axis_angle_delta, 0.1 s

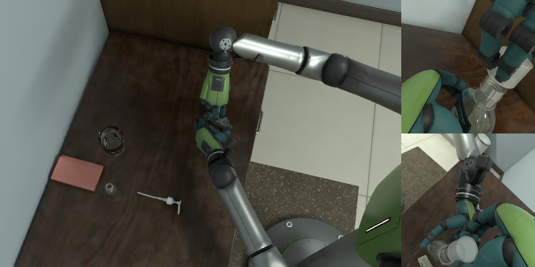R 576 -138 191, 1 -2 -100, -33 94 -2, 28, tips 16 23 124, 24 67 126, 7 66 125, -10 43 56, -22 42 51. L 576 -140 89, 0 -88 -47, -100 0 -1, 60, tips 15 -7 124, 24 -81 125, 6 -83 125, -10 -42 56, -22 -42 51. Camera 373 413 1338, 17 -36 -92, -88 -47 2

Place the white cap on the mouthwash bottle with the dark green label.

right position: -0.1 0.2 -0.5; gripper: 1.3; thumb: 0.2 2.6 -0.7; index: -0.2 -1.4 -0.4; middle: 0.0 -1.0 -0.4; ring: 0.0 0.0 0.0; little: 0.1 -0.1 0.0
left position: 0.0 0.0 -0.3; rotation: 0.33 0.94 -0.06 0.3; gripper: 4.5; thumb: 0.2 -3.7 -0.7; index: -0.1 1.8 -0.3; middle: -0.1 1.9 -0.4; ring: 0.0 0.0 0.0; little: 0.0 0.0 0.0
